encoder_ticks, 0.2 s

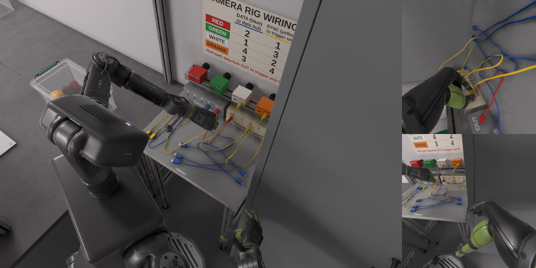R joints 54 82 -90 138 -142 21 -101, 312 -145 135, -14 61 -78, 98 22 0, 96, tips 15 -12 123, 21 106 124, 4 106 125, -13 107 122, -28 104 102. L joints 81 68 -116 108 3 -12 20, 510 277 85, 68 18 -71, -26 97 0, 0, tips 15 -36 124, 16 -57 125, 6 -44 66, -9 -40 58, -21 -40 53. Torso joints 469. Base. Camera 60 -356 1085, 30 50 -81, 85 -53 -1
2664,2976,1019,3615,430,2287,895,96,15,-12,123,21,106,124,4,106,125,-13,107,122,-28,104,102,2966,2822,726,3276,2078,1916,2277,0,15,-36,124,16,-57,125,6,-44,66,-9,-40,58,-21,-40,53,469,0,0,2048

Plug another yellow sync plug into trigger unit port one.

2662,2976,1018,3615,427,2286,898,96,15,-12,123,21,106,124,4,106,125,-13,107,122,-28,104,102,2948,2717,748,3215,2087,1875,2309,0,18,-62,113,21,-33,114,6,-44,64,-9,-41,57,-21,-41,52,469,0,0,2048
